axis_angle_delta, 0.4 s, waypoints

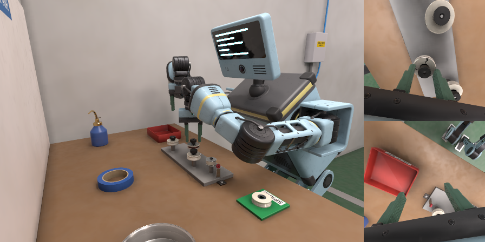R 425 -214 1012, 0 0 -100, -71 70 0, 80. L 473 -2 933, 1 -1 -100, 91 -41 1, 38. Base. Camera 843 721 1223, -39 -88 -26, -91 41 -3

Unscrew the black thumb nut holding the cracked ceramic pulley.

left position: 0.0 0.0 0.0; gripper: 3.0
base: 0.0 0.0 0.0
